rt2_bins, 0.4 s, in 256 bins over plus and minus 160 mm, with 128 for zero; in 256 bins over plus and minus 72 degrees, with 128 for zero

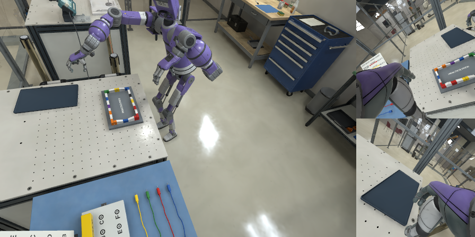R 705 -88 161, 11 -3 -99, 94 -32 11, 59, tips 15 9 124, 24 84 125, 6 84 125, -10 40 66. L 377 442 351, 0 0 -100, -100 0 0, 96, tips 15 12 123, 21 -106 124, 4 -106 125, -13 -107 122. Base. Camera 848 1121 978, -44 -49 -75, -81 57 11

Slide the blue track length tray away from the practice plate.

0 118 136 159 131 137 128 96 128 128 128 128 128 128 128 128 128 128 128 128 128 128 128 128 128 128 0 128 128 128 128 128 128 128 128 128 128 128 128 128 128 128
